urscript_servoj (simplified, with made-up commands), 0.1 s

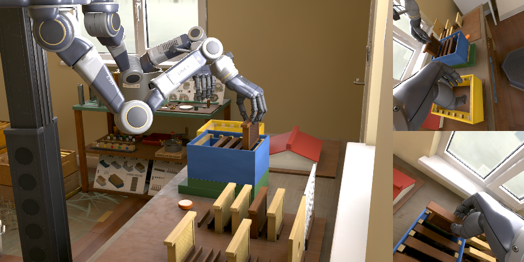R joints -10 41 -23 81 -10 -89 47, 592 -34 246, 6 7 -100, 96 -27 3, 15, tips 15 30 125, 21 60 126, 4 61 126, -12 60 122, -27 57 110. L joints 75 49 -62 92 84 -102 -69, 405 312 242, 0 -1 -100, -22 98 -1, 29, tips 15 -25 124, 21 -69 126, 4 -69 126, -12 -69 121, -28 -71 109. Torso joints 727. Base. Camera 550 -1387 605, -9 95 -28, 100 9 -2
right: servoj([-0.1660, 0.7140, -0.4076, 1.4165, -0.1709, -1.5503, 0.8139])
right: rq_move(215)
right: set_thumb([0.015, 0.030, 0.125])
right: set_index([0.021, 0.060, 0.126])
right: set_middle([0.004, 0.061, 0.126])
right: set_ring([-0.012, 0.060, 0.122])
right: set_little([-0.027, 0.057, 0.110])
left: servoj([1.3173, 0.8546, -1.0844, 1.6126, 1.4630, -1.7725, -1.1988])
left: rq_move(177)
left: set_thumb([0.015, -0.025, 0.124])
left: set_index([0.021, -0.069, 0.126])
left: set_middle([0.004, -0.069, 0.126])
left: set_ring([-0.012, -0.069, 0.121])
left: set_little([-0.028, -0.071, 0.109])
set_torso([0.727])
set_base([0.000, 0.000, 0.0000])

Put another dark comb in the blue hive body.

right: servoj([-0.1606, 0.6820, -0.4101, 1.4026, -0.1765, -1.5046, 0.8196])
right: rq_move(254)
right: set_thumb([0.015, 0.046, 0.120])
right: set_index([0.020, 0.050, 0.122])
right: set_middle([0.004, 0.058, 0.125])
right: set_ring([-0.012, 0.058, 0.121])
left: rq_move(178)
left: set_ring([-0.012, -0.069, 0.122])
set_base([0.000, 0.000, 0.0001])
